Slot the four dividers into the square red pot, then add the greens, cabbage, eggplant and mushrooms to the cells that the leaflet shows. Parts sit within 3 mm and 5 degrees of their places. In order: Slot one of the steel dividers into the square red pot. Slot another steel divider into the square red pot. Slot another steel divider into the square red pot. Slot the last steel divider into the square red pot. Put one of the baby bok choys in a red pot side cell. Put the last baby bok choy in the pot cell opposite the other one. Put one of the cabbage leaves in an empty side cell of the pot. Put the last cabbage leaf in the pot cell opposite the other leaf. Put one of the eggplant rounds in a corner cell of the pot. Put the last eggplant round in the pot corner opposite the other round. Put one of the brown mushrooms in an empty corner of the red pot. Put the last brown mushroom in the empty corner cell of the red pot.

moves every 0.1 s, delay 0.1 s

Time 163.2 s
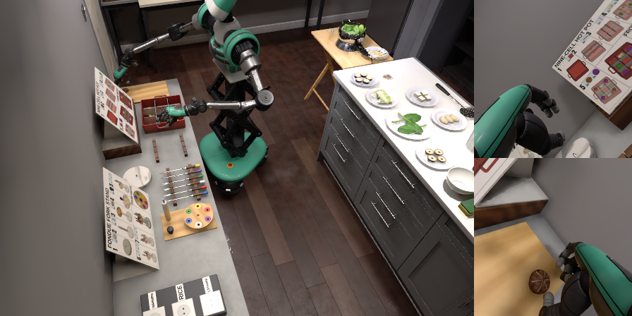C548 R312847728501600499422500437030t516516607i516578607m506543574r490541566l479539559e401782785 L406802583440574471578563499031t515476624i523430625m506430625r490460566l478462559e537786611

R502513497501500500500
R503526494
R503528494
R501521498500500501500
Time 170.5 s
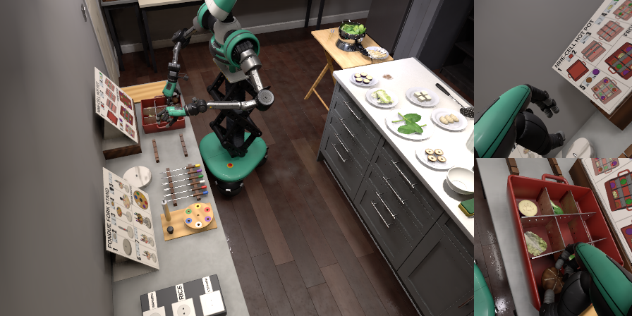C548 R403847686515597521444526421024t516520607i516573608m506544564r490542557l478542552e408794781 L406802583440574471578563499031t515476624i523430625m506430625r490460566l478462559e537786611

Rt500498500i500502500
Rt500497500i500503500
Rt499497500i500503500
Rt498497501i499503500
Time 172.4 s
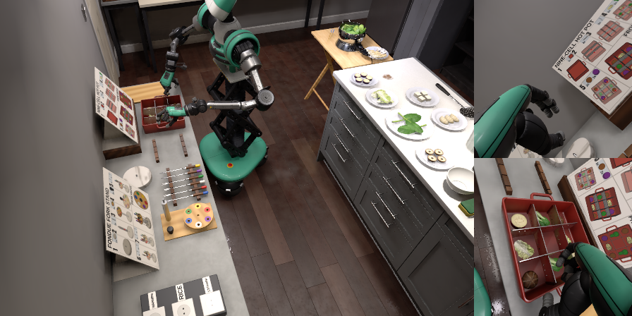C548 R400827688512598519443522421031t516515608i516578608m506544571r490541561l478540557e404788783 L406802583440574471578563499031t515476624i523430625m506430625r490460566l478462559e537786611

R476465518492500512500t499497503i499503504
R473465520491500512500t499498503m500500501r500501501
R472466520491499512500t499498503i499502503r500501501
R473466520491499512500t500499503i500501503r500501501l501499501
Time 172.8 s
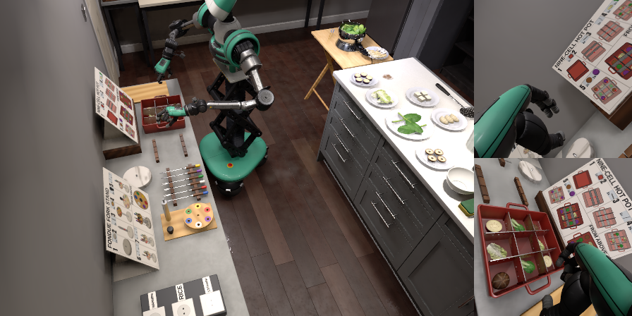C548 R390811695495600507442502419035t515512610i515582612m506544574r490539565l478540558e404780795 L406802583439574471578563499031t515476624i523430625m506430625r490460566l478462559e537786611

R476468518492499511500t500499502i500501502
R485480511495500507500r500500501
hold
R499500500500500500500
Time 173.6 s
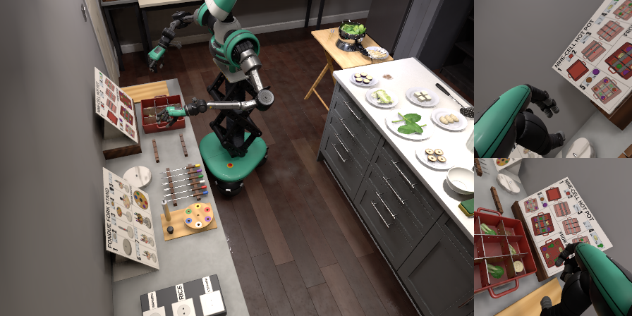C548 R379799701480598495444485419037t515511613i515583614m506544574r490540566l479539560e407772807 L406802583440574471578563499031t515476624i523430625m506430625r490460566l478462559e537786611

hold
hold
hold
hold
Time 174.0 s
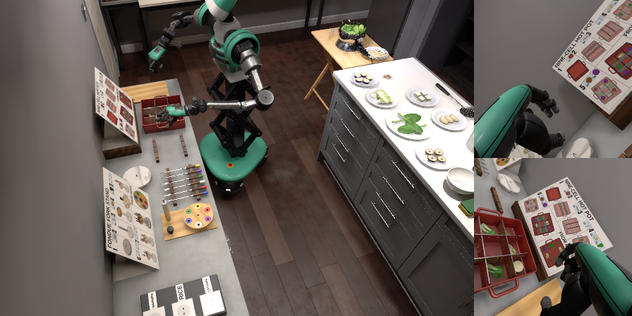C548 R379799701480598496444485419037t515511613i515583614m506544574r490540566l479539560e407772807 L406802583440574471578563499031t515476624i523430625m506430625r490460566l478462559e537786611

hold
hold
hold
hold
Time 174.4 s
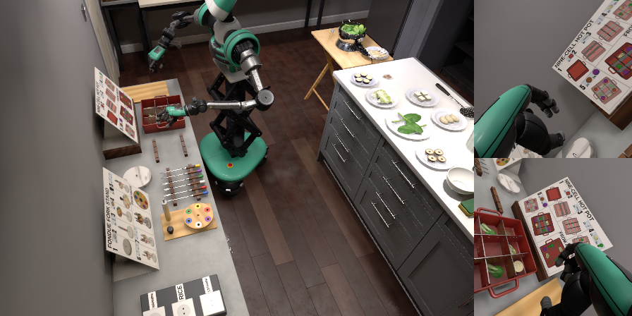C548 R379799701480598496444485419037t515511613i515583614m506544574r490540566l479539560e407772807 L406802583440574471578563499031t515476624i523430625m506430625r490460566l478462559e537786611

done
